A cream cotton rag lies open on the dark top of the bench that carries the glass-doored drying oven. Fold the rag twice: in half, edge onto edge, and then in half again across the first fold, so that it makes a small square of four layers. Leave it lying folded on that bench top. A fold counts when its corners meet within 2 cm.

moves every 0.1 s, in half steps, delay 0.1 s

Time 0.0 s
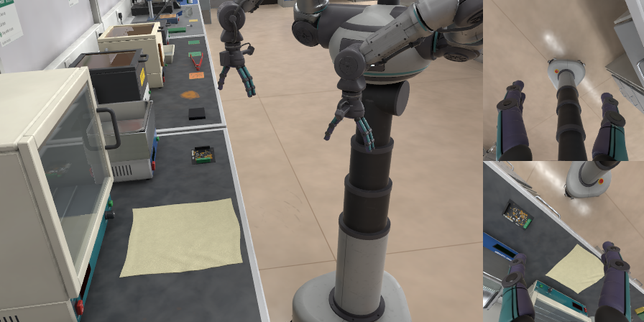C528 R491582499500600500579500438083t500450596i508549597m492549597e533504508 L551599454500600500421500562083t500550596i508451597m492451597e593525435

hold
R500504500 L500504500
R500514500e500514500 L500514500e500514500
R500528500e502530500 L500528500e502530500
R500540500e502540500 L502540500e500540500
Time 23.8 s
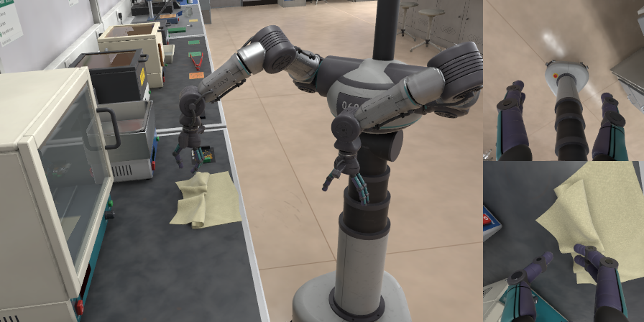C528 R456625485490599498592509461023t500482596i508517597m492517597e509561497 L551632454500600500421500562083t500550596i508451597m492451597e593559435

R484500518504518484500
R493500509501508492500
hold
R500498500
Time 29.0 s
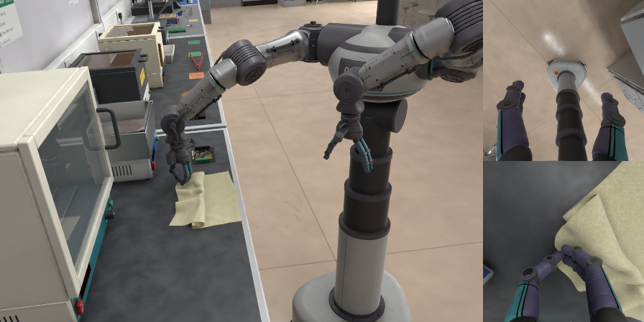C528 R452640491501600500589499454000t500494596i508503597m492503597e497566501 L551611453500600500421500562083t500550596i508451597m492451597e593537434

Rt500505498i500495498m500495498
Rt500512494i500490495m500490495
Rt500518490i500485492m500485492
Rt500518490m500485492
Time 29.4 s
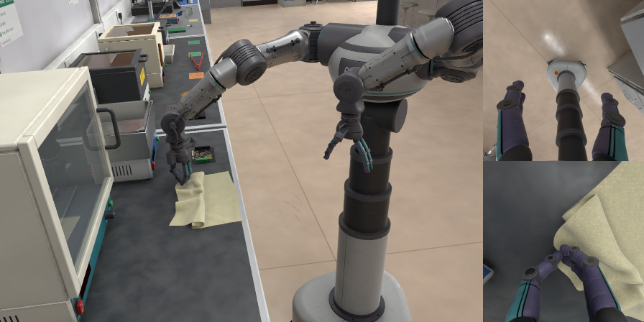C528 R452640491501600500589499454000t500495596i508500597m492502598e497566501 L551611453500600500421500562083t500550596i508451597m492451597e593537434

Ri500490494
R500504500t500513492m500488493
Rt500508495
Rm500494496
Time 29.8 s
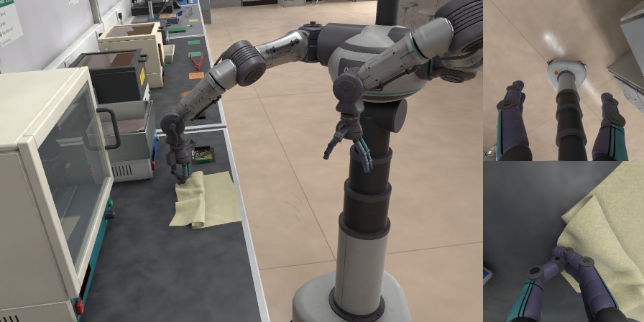C528 R452641491501600500589499454000t500504593i508493594m492494594e497567501 L551611453500600500421500562083t500550596i508451597m492451597e593537434

Rt500508495i500493496m500493496
Rt500509495m500492496
Rt500508496
hold
R500488500t500508495
R500474500
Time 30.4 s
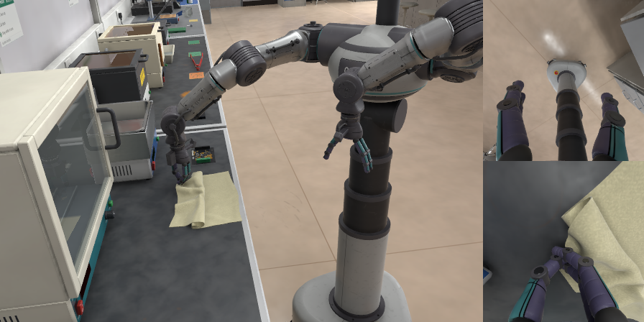C528 R452640491501600500589499454000t500506593i508493594m492493594e497566500 L551611453500600500421500562083t500550596i508451597m492451597e593537434

R500468500
R502468500
R500478500
hold
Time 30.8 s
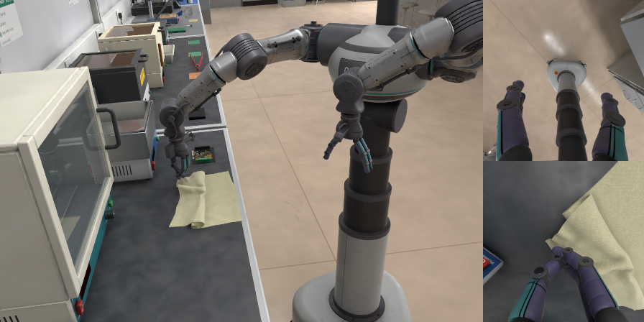C528 R452635491501600500589499454000t500506593i508493594m492493594e498562500 L551611453500600500421500562083t500550596i508451597m492451597e593537434

Rt500492504i500508503m500508503
hold
Rt500493502i500507502m500507502
hold
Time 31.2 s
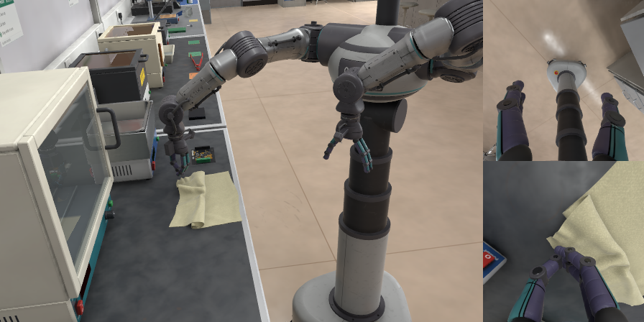C528 R452634491501600500589499454000t500503594i508496595m492496596e498561500 L551611453500600500421500562083t500550596i508451597m492451597e593537434

hold
hold
Rm500505502
hold
hold
hold
Ri500505502
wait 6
Rt500494502
Rm500506502
Ri500506503
Ri500505503m500506503
Rm500505503
Ri500506503m500506503
Rt500489502i500513503m500513503
Rt500481502i500520503m500520503
Rt500477503i500521503m500522503
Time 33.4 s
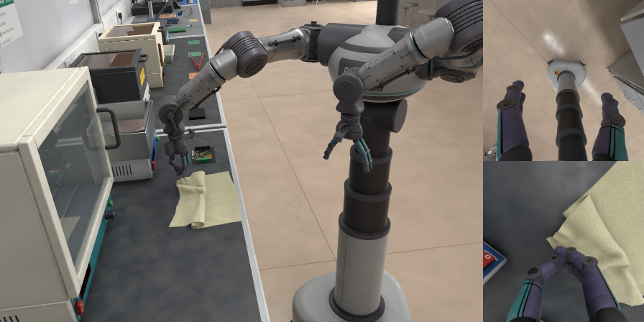C528 R452634491501600500589499454000t500502592i508497594m492497594e498561500 L551611453500600500421500562083t500550596i508451597m492451597e593537434

Ri500522504m500522504
Rt500490501m500511501
hold
Rm500501500
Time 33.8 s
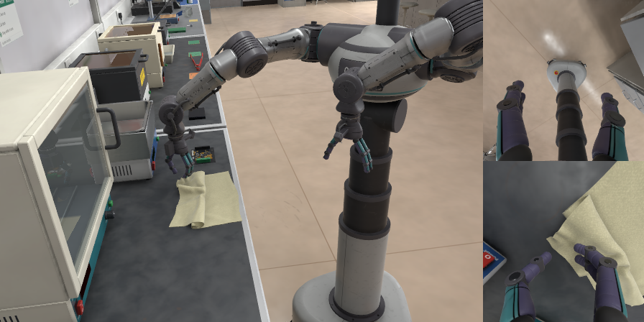C528 R452634491501600500589499454026t500480595i508518597m492518597e498561500 L551611453500600500421500562083t500550596i508451597m492451597e593537434

R504502502500502500500
R506510505500508502500t500501501
R507518507500514502500i500499500
R505522507500512500500
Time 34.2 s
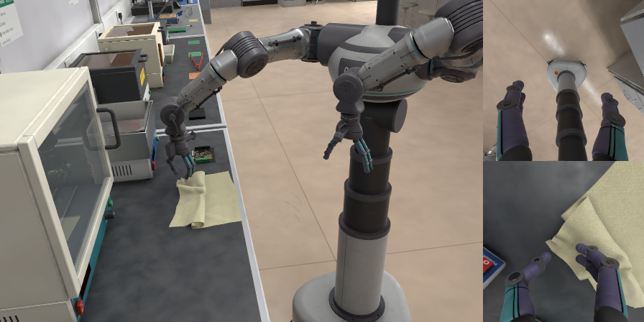C528 R453635491500600500587500451027t500480596i508519597m492519597e498561499 L551611453500600500421500562083t500550596i508451597m492451597e593537434

R504522504500508500500
R502520502i500500499m500499499
R502516500
hold
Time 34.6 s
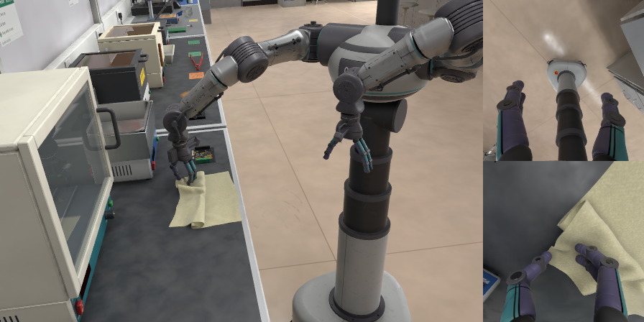C528 R453640492500600500584500446026t500481596i508518597m492518597e498564499 L551611453500600500421500562083t500550596i508451597m492451597e593537434

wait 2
Rt500503500i500498501m500497500
Rt500502499i500500501m500499500
Rt500507498i500496499m500495499
Rt500512496i500492498m500492498
Rt500512496i500491498m500491498
Rt500509497i500492498m500493498
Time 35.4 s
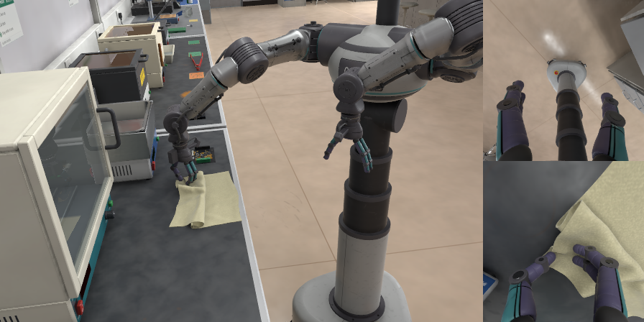C528 R453640492500600500584500446015t500488594i508515595m492513596e498565499 L551611453500600500421500562083t500550596i508451597m492451597e593537434

Rt500506499i500493499m500494499
Ri500495499m500495499
Rt500503499i500496499m500496499
Rt500504499i500496499m500496499
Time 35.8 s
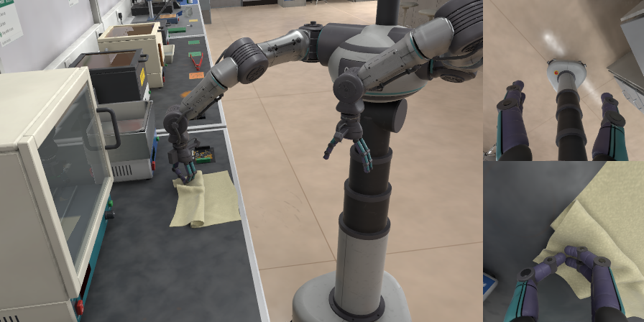C528 R453640492500600500584500446000t500497592i508506594m492505594e498565499 L551611453500600500421500562083t500550596i508451597m492451597e593537434

Rt500493504i500504503m500504503
R500492500t500492504i500506503m500506503
R500480500t500492503m500506502
R498476500500504500500t500494502i500505501m500505501
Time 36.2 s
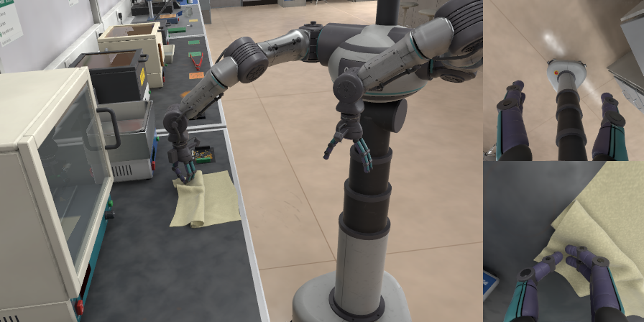C528 R453638492500600500584500446006t500491595i508509596m492509596e498564499 L551611453500600500421500562083t500550596i508451597m492451597e593537434

R490482499500514500500t500492501i500507501m500507501
R484490498500520498500t500490500i500509500m500509500
R484498498498522498500t500491500i500508500m500509500
R488504499498518500500
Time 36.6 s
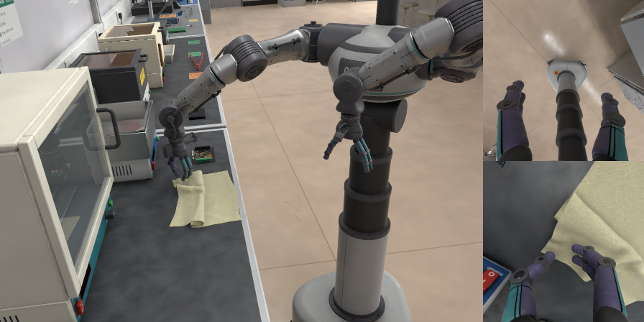C528 R451636492501600500578499438022t500483596i508516597m492516597e498564500 L551611453500600500421500562083t500550596i508451597m492451597e593537434

R494508497500510500500i500503500m500503500
R498512500
R500516500
R500516500
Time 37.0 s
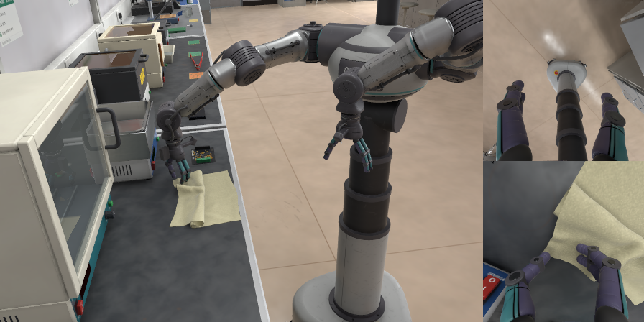C528 R450639492501600500574499433030t500479596i508520597m492520597e497568501 L551611453500600500421500562083t500550596i508451597m492451597e593537434

R500510500
R500506500
R502504500
hold
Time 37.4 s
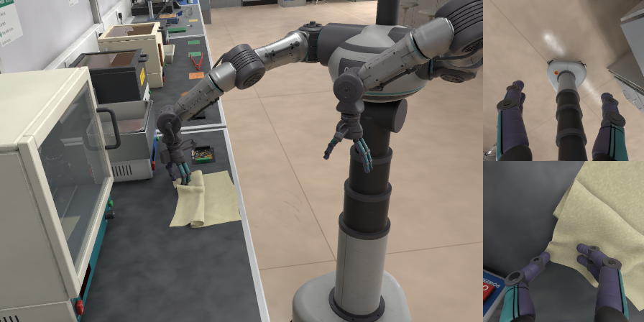C528 R450640491501600500574499433030t500479596i508520597m492520597e496569502 L551611453500600500421500562083t500550596i508451597m492451597e593537434

hold
Rt500501500i500499500m500499500
Rt500505500i500495500m500495500
hold
Ri500495500m500495500
Rt500505500i500495500m500495500
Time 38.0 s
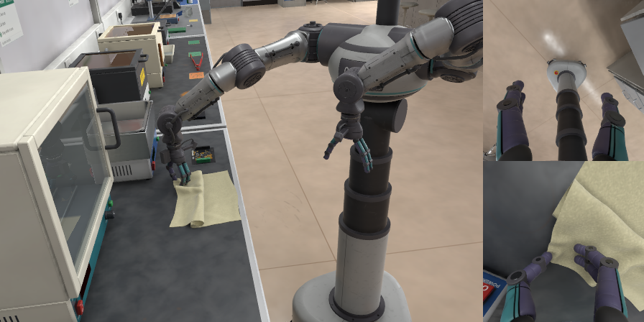C528 R450640491501600500574499433023t500482596i508516597m492516597e496569501 L551611454500600500421500562083t500550596i508451597m492451597e593537434

Ri500496500m500495500
Rt500504500i500496500m500495500
Rt500504500i500496500m500495500
Rt500504500i500496500m500495500
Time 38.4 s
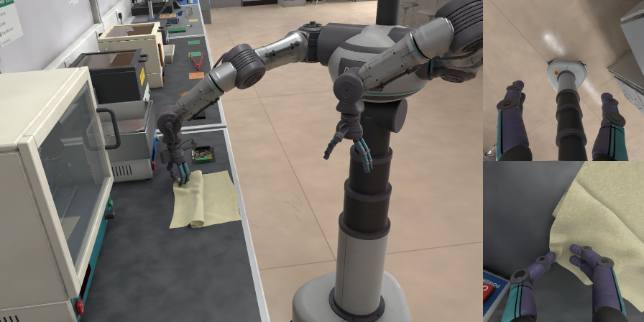C528 R450640491501600500574499433013t500486596i508512596m492511597e496569501 L551611453500600500421500562083t500550596i508451597m492451597e593537434

Rt500504500i500496500m500496500
Rt500504500i500496500m500496500
Ri500496500m500496500
Rt500503500i500496500m500496500
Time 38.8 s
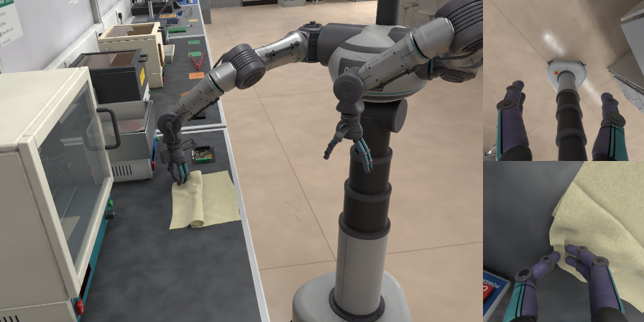C528 R450640491501600499574499433004t500491595i508507596m492506596e496569501 L551611453500600500421500562083t500550596i508451597m492451597e593537434

Rt500503501i500496501m500496501
Rt500503501i500496501m500496501
Rt500504500i500495500m500495500
Rt500505500i500494500m500495500
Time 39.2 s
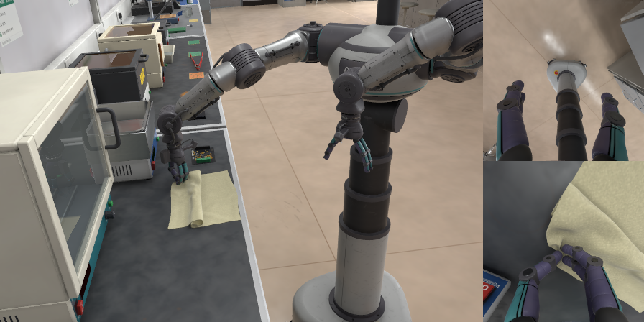C528 R450640491501600499574499433000t500493597i508503597m492502598e496569501 L551611453500600500421500562083t500550596i508451597m492451597e593537434

Rt500503499i500497499m500497499
Rt500507497i500494497m500493497
Rt500512494i500490495m500489495
Rt500513494i500490495m500489495
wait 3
R500490502
R500472502
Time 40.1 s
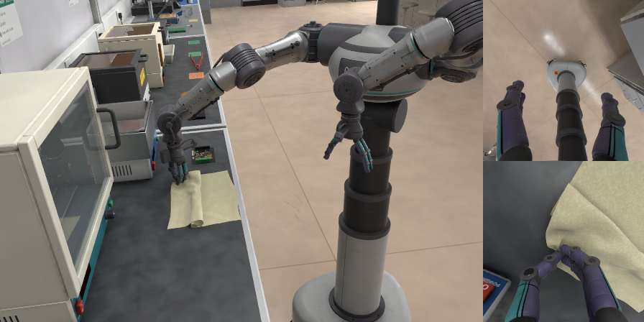C528 R450639491501600499574499433000t500494597i508502597m492500597e497568501 L551611453500600500421500562083t500550596i508451597m492451597e593537434

R500464500
R502466500e498470500
R500478500
hold
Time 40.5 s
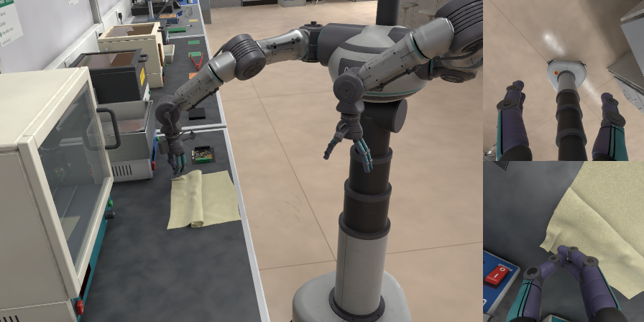C528 R450633491501600499574499433000t500499595i508499596m492496596e497563501 L551611453500600500421500562083t500550596i508451597m492451597e593537434

hold
Rt500501499i500499499m500503500
hold
Rt500503499i500498499m500501500
Rt500505498i500496498m500499499
Rt500501499i500498499m500501500
Rt500500499
hold
Rt500502499
R500500500500504500500t500499500i500500499m500503501
R500500500500510500500t500491501i500508500m500512502
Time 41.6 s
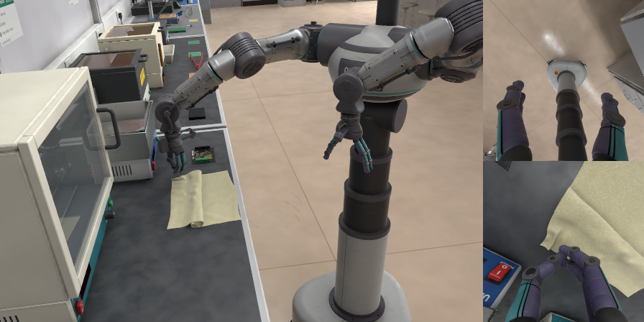C528 R450633491501600500574499433000t500498595i508501596m492497595e497562501 L551611453500600500421500562083t500550596i508451597m492451597e593537435

R500500500500514500500t500482502i500518501m500521503
R500500500500518500500t500479502i500520501m500522502
R500500500500520500500m500516500
R500500500500520500500
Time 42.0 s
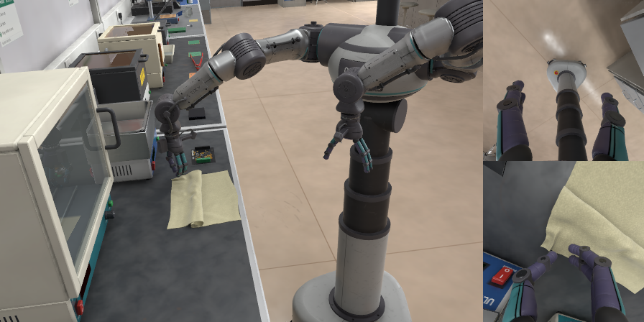C528 R450633491501600499567499426019t500484596i508514597m492514598e497563501 L551611453500600500421500562083t500550596i508451597m492451597e593537435

R500500500500520500500t500498500
R500500500500520500500
R498500500500518500500
R498500500500518500500
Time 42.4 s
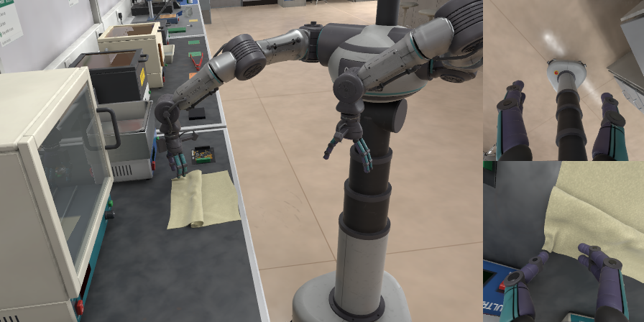C528 R449633491501600499555499416034t500477596i508522597m492522597e497563500 L551611453500600500421500562083t500550596i508451597m492451597e593537435

R500500500500520500500
R500500500500520500500
R498500500500520500500
R498500500500520500500
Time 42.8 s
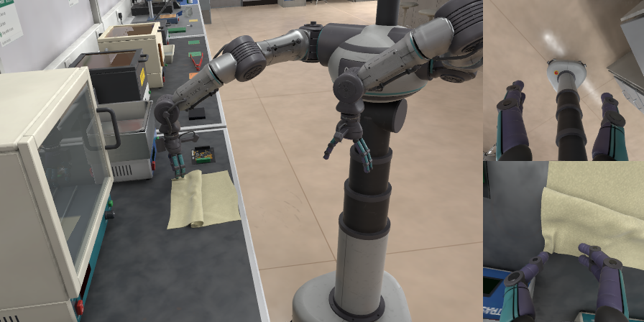C528 R449633491501600499542499409034t500477596i508522597m492522597e497564500 L551611453500600500421500562083t500550596i508451597m492451597e593537435

R500500500500520500500
R500500500500518500500
R500504500500518500500
R500514500500516500500
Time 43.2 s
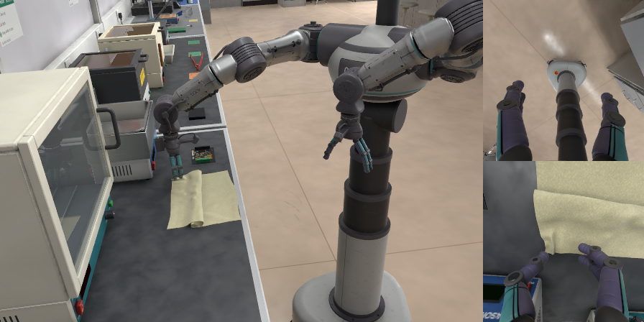C528 R449633491501600499528499404034t500477596i508522597m492522597e497565500 L551611453500600500421500562083t500550596i508451597m492451597e593537435

R500520500500510500500
R500524502
R500524500
R500522500
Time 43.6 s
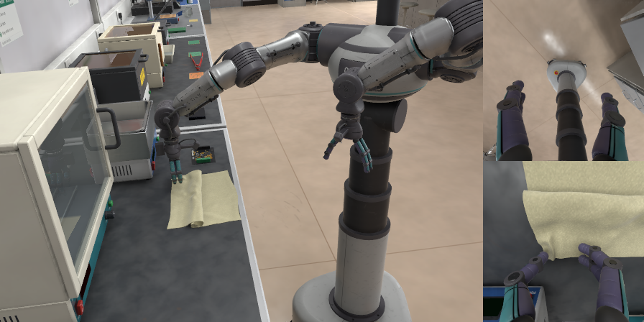C528 R449637491501600499521499402034t500477596i508522597m492522597e497568501 L551611453500600500421500562083t500550596i508451597m492451597e593537435

R500514500
R500506502
hold
R500504500
